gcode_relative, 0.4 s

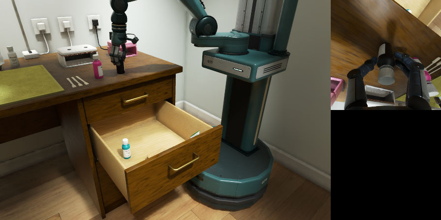R 506 -248 805, 5 -9 -99, 86 51 0, 32, tips 0 -24 122, 10 23 124, -10 23 123. Camera 909 632 1062, -52 -71 -47, -80 60 -1

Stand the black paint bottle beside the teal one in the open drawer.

G91 G1 X-0.2 Y0.3 Z-0.1 A0.0 B0.0 C0.0 S14.1
M100 (thumb) 0.0 4.7 -1.6
M100 (index) 0.0 -3.9 -1.6
M100 (middle) 0.0 -2.8 -1.6
